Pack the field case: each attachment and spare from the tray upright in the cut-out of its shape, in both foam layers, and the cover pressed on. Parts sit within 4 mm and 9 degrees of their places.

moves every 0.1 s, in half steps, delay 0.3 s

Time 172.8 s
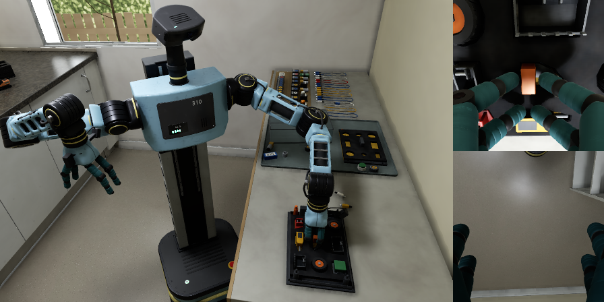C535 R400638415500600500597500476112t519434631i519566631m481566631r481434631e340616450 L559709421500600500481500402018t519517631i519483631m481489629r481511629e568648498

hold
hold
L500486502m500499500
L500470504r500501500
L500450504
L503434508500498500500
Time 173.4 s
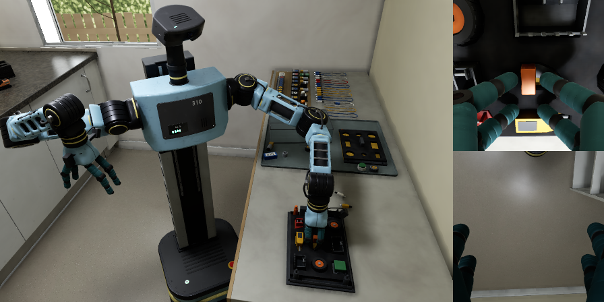C535 R400638415500600500597500476112t519434631i519566631m481566631r481434631e340616450 L559709421500600500481500402021t519518631i519482631m481482631r481518631e568648498

L513424523500492500500
L527424546500486500500
L543442573500476502500
L556466596500470502500
L563488606502466502500
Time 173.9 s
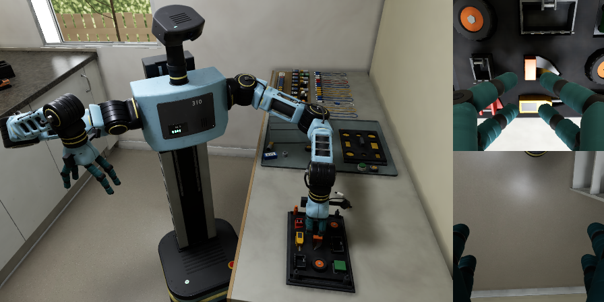C535 R400638415500600500597500476112t519434631i519566631m481566631r481434631e341616450 L560698423500600499483499401021t519518631i519482631m481482631r481518631e570644499

L565498607502464500500
L565500607502464500500
L565498609502464500500
L565496609502464502500
L563494608502464502500
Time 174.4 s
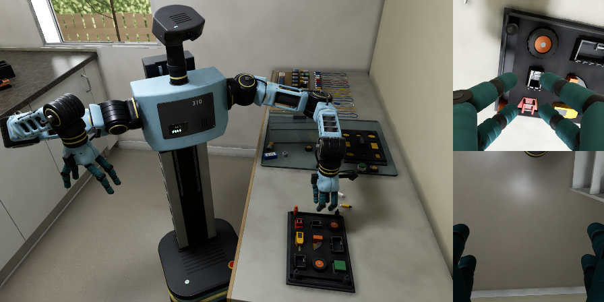C535 R400638415500600500597500476112t519434631i519566631m481566631r481434631e341616450 L570691439500600499502499400021t519518631i519482631m481482631r481519631e576639519

L563496606502464500500
L565498605502464500500
L565498605502464500500
L565498607500464500500e473456572
L563496606500464500500
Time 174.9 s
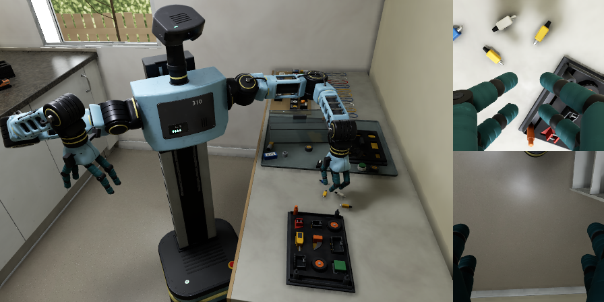C535 R400638415500600500597500476112t519434631i519566631m481566631r481434631e341616450 L585690465500600499531499405021t519518631i519482631m481482631r481519631e577629541

L563494606500464500500
L563494608502466500500
L563496610502466500500e471472548
L561496608502464500500
L561496606500464500500
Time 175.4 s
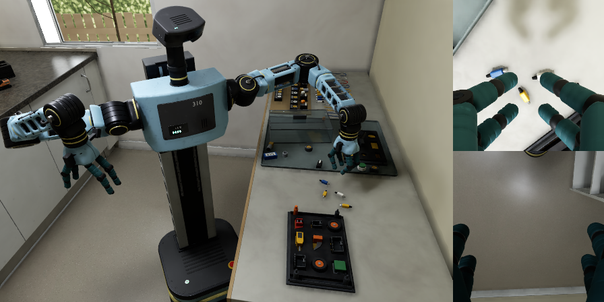C535 R400638415500600500597500476112t519434631i519566631m481566631r481434631e341616450 L598690485500600499554499416021t519518631i519482631m481482631r481519631e570619558

L561500606500464498500
L563498608502464498500
L563498608502466498500
L563498606502466500500
L563496606500466498500
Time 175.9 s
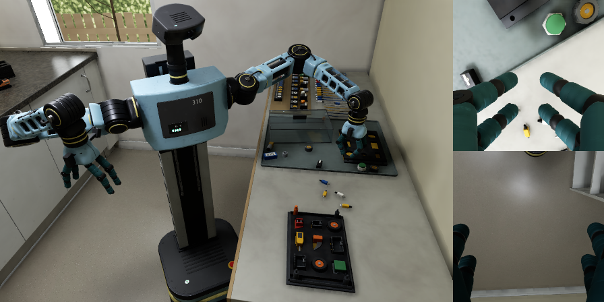C535 R400638415500600500597500476112t519434631i519566631m481566631r481434631e341615450 L613689511500600499576500435021t519518631i519482631m481482631r481519631e564613567

L563496608500464498500e500510502
L563496608502464498500
L561498604502464498500
L560504598502466498500
L554516588502470498500
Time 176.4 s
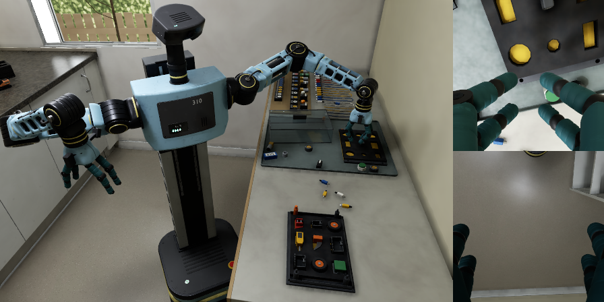C535 R400638415500600500597500476112t519434631i519566631m481566631r481434631e341615450 L626689532500600499589500455021t519518631i519482631m481482631r481519631e562612569

L540534565502480498500
L523550540502488498500
L509556517
L502550504
L498538502
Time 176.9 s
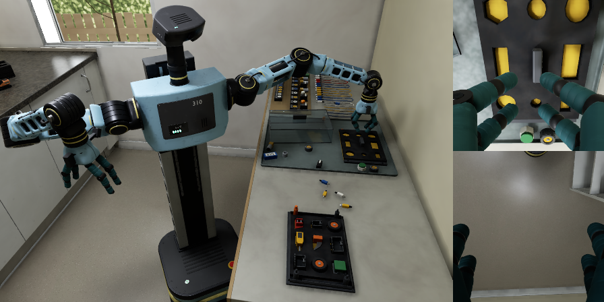C535 R400638415500600500597500476112t519434631i519566631m481566631r481434631e341616450 L640692555500600499598500481021t519518631i519482631m481481631r481519631e566618564

L496526500
hold
L498504500
hold
hold
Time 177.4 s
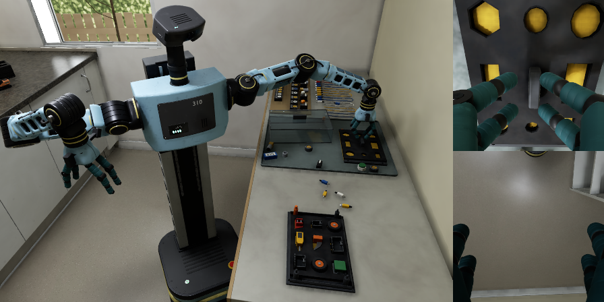C535 R400638415500600500597500476112t519434631i519566631m481566631r481434631e341616450 L641701558500600500599500483021t519518631i519482631m481481631r481519631e569622561

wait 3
L496498500
hold
L496498500
hold
hold
L502500496
L505504492498500500500
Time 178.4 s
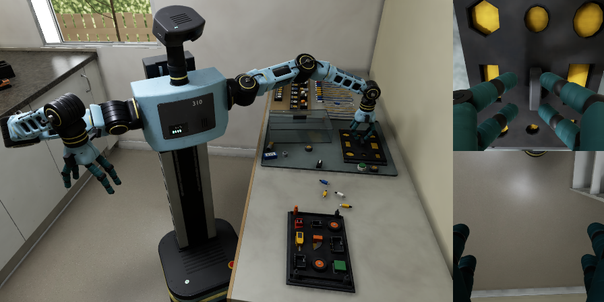C535 R400638415500600500597500476112t519434631i519566631m481566631r481434631e341616450 L641703557501600500598499483021t519518631i519482631m481481631r481519631e569622561

L507510488
L509514489
L504516494
L500518498
L498518502500500500500
L498516502
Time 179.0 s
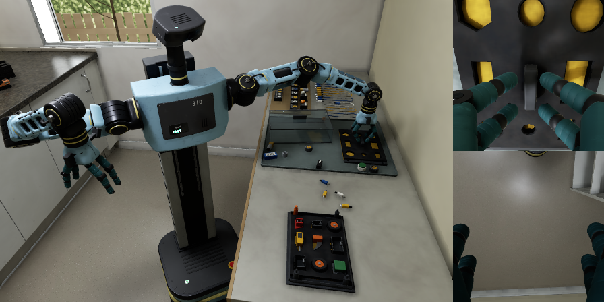C535 R400638415500600500597500476112t519434631i519566631m481566631r481434631e341616450 L643705555500600500599500483021t519518631i519482631m481481631r481519631e570623559

L498514500
L498512502
hold
hold
hold
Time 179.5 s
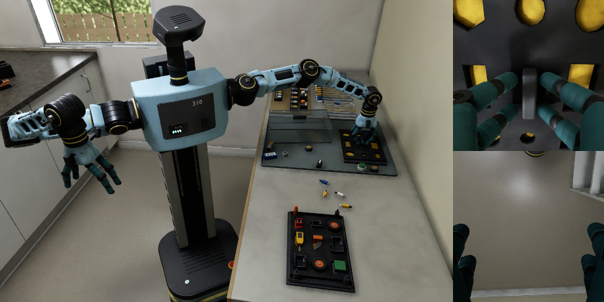C535 R400638415500600500597500476112t519434631i519566631m481566631r481434631e341616450 L643709555500600499599500483021t519518631i519482631m481481631r481519631e571625557

Lt500496500i500505500m500504500r500496500
hold
Lt500496500m500504500r500496500
Lt500496500i500505500m500504500r500496500
Lt500501500i500505500m500504500r500496500
Li500500501m500504500r500495500
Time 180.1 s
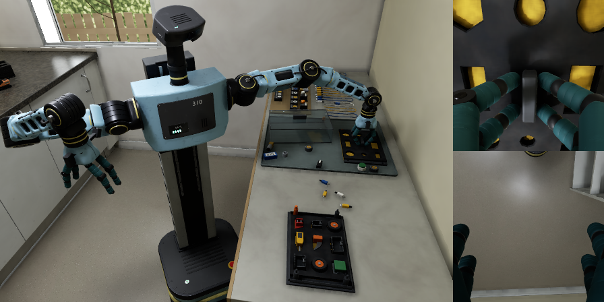C535 R400638415500600500597500476112t519434631i519566631m481566631r481434631e341616450 L643709555500600499598500483014t519515631i519485631m481484631r481516631e572626556

Lt500496499i500506498m500506498r500494498
Lt500486494i500519490m500518491r500481491
Lt500478490i500530482m500529483r500470482
Lt500478488i500533479m500532480r500467479
L498498500t500479489r500468480
Li500532480
hold
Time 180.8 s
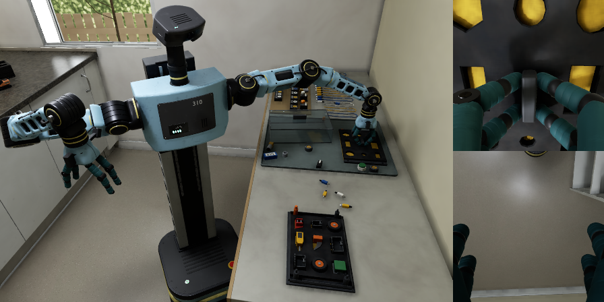C535 R400638415500600500597500476112t519434631i519566631m481566631r481434631e341616450 L643710555500600500599500483008t519513630i519489631m481488630r481512631e572626556

hold
L498492502
L498484502
L498472502
L498462500
L498450502
L498442500
L494432494
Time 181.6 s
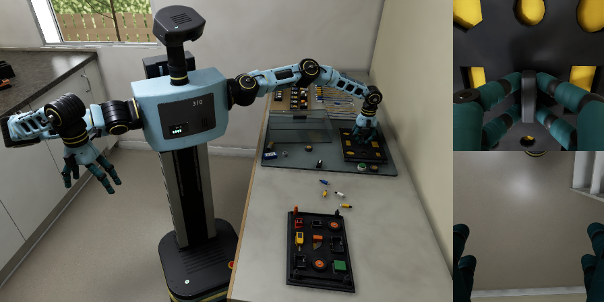C535 R400638415500600500597500476112t519434631i519566631m481566631r481434631e341616450 L643707555500600500598500483008t519512630i519489631m481488630r481512630e571625557

L489428481e484478525
L479434459
L470446438
L461466419
L458482409
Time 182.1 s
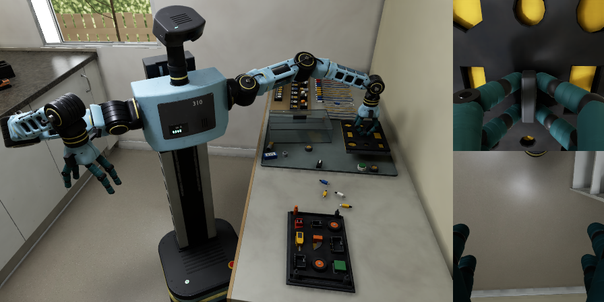C535 R400638415500600500597500476112t519434631i519566631m481566631r481434631e341616450 L642694553500600500599500483008t519512630i519489631m481488630r481512630e569620561

L454494405
L454498405
L452496407e502502498
L450494407
L448490408
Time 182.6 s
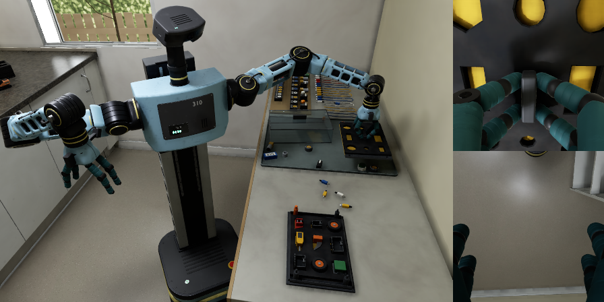C535 R400638415500600500597500476112t519434631i519566631m481566631r481434631e341616450 L634688535501600500599499483008t519512630i519489631m481488630r481512630e566616565

L444492410
L444494414
L445496416
L443496416
L444496414
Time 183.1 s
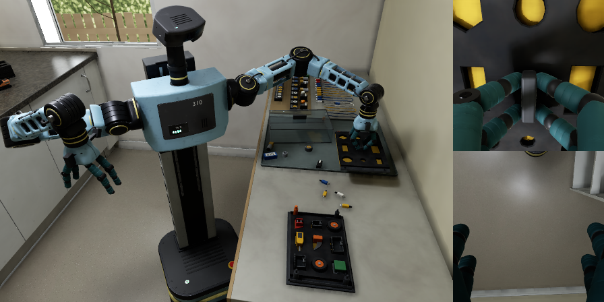C535 R400638415500600500597500476112t519434631i519566631m481566631r481434631e341616450 L624687515501600500599499483008t519512630i519489631m481488630r481512630e566616564

L442496412
L444498412500498502500
L442498414
L441498416
L441498418
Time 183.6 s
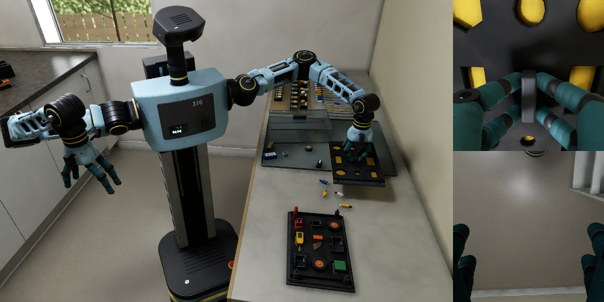C535 R400638415500600500597500476112t519434631i519566631m481566631r481434631e341616450 L612687495501600500599499483007t519512630i519489631m481488630r481512630e569618559

L443498418
L445498416
L446498414e518534437
L446498414
L445498416498498500500
